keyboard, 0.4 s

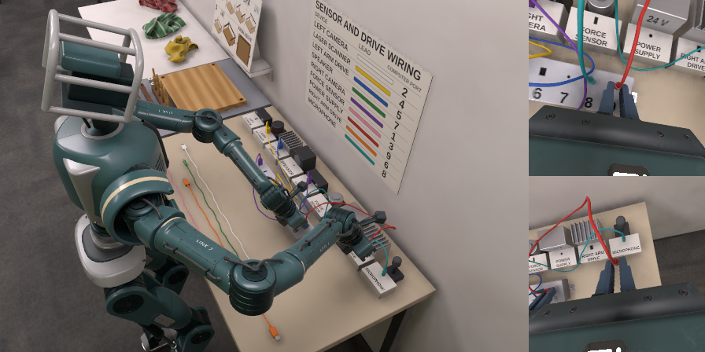R 270 988 728, 45 86 23, 46 0 -89, 10. L 123 1110 926, 48 84 25, 45 0 -89, 11. Base. Camera 1167, 0 70 72, 100 0 0

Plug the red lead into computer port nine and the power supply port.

R> x10 L> d3 f2 w1 x11
